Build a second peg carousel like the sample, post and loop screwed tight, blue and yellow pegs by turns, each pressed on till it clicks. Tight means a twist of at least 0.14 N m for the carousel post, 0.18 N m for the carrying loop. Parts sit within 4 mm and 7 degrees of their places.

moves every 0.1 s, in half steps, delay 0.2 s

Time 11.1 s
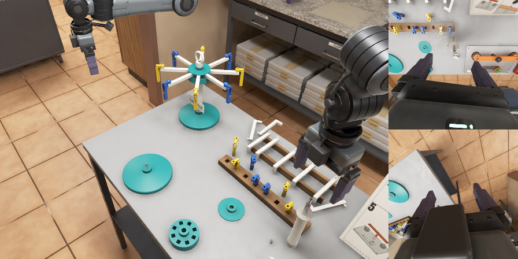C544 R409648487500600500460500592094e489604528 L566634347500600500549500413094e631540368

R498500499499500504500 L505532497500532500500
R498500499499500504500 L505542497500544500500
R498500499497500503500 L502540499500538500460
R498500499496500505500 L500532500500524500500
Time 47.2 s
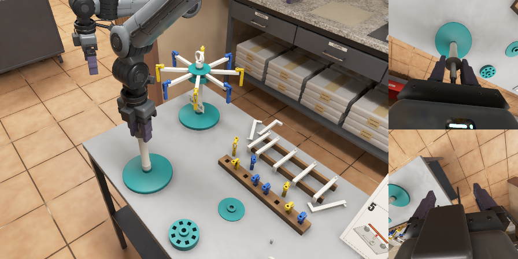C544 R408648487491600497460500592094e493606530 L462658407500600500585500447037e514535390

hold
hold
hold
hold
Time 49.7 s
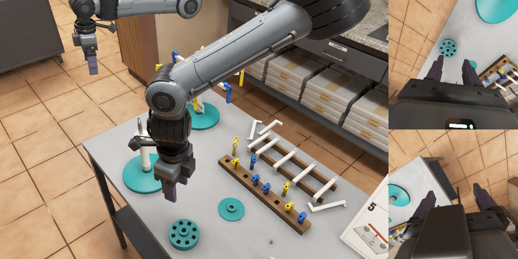C544 R408648487491600497460500592094e493607530 L491662356500600501530499595046e549549362

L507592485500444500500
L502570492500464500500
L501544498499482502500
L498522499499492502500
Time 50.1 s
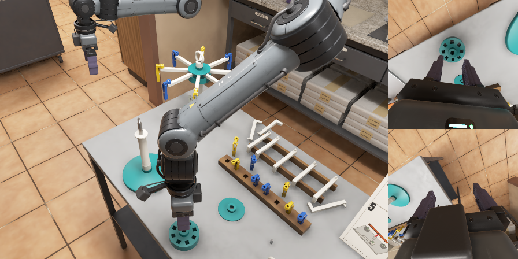C544 R408648487491600497460500592094e493607530 L494681352500600500487500599046e547561366

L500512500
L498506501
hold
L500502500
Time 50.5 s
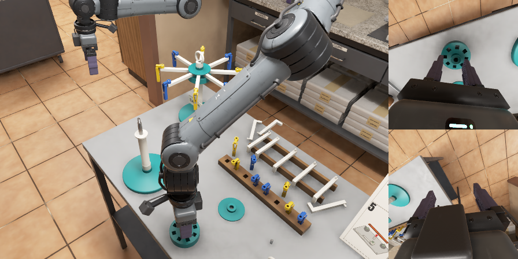C544 R408648487491600497460500592094e493607530 L494688352500600500478500598046e545566369

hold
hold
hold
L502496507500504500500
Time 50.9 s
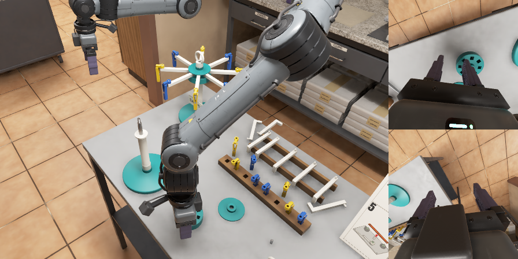C544 R408648487491600497460500592094e493607530 L494688352500600500479500598046e545567369

L504494516500508500500
L506490529500516500500
L508486542500524500500
L511484553498532499500
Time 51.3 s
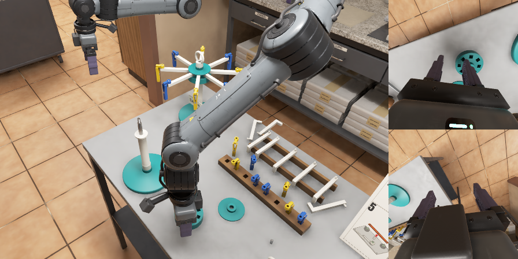C544 R408648487491600497460500592094e493607530 L494688353500600500481500598046e546566368

L514490558500536500500
L510502543500526500500
L504514520500512500500
L500516508
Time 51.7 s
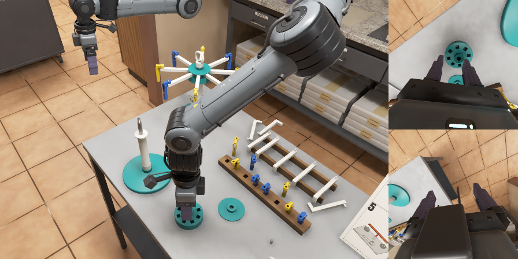C544 R408648487491600497460500592094e493607530 L497685366500600500507500600046e549562365

L501512502501502498500
L501506498
L501504498500500500500
L500502500
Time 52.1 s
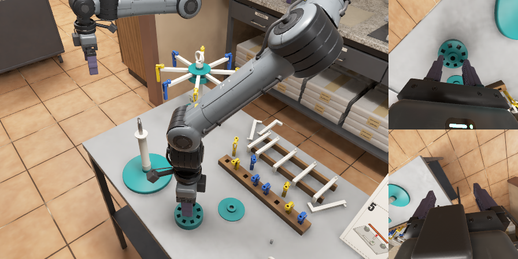C544 R408648487491600497460500592094e493607530 L497688367500600500510500599046e547563367

hold
hold
hold
L498510499
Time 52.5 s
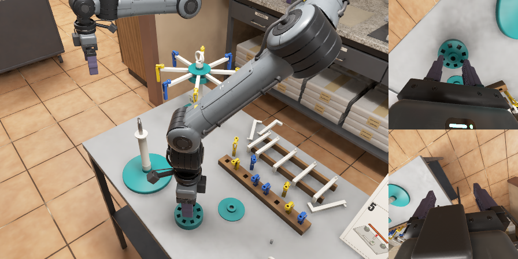C544 R408648487491600497460500592094e493607530 L497688367500600500510500599046e547563367

L498520499502498501500
L500526500
L502526501
L500520500
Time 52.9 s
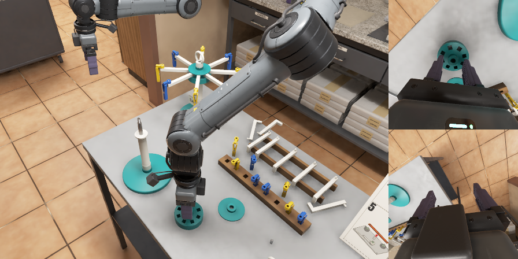C544 R408648487491600497460500592094e493607530 L497692367500600500509500600046e546566368

L500514500
hold
hold
L500500500500500500460
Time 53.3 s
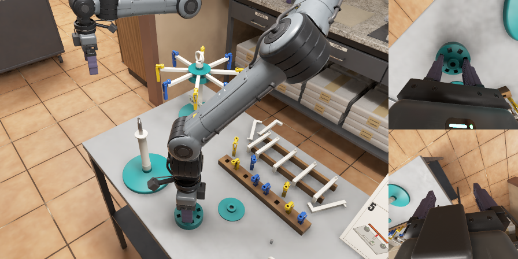C544 R408648487491600497460500592094e493607530 L497695367500600501509499600046e545568370

L500500500500500500460
L500500500500500500460
hold
hold
L500500500500500500470
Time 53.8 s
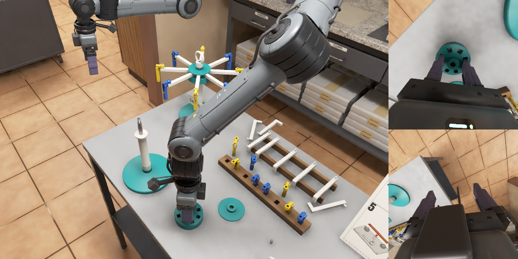C544 R408648487491600497460500592094e493607530 L497695367500600501509500600038e545568370

hold
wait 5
L500492500e497488497
L500482500
L499462498500502500500
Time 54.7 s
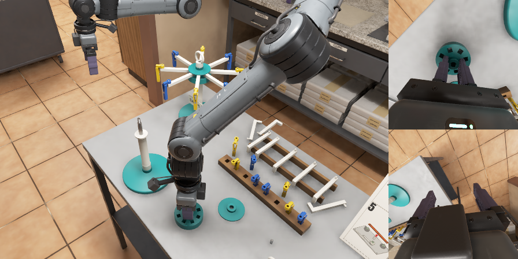C544 R408648487491600497460500592094e493607530 L497695367500600501509500600025e545568370

L500444500500508500500
L495418503500518500500
L494400506500528500500
L490390512500534500500
